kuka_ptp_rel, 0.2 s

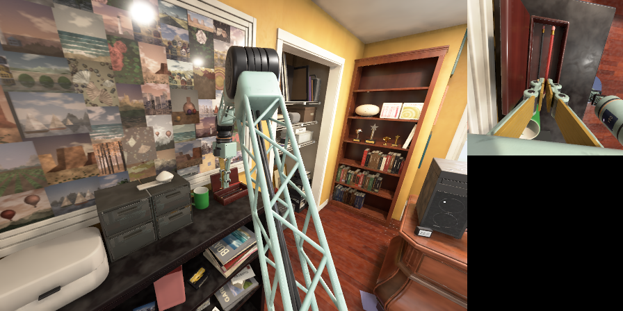R joints 28 34 83 1 69 62, 742 -380 103, -8 5 -100, -100 1 8, 6. Torso joints 180. Camera 51 149 545, 72 -62 -30, -65 -76 0

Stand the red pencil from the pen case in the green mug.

PTP_REL {A1 1.29, A2 -0.29, A3 -2.20, A4 6.95, A5 4.40, A6 -0.97}
GRIP(0.0)
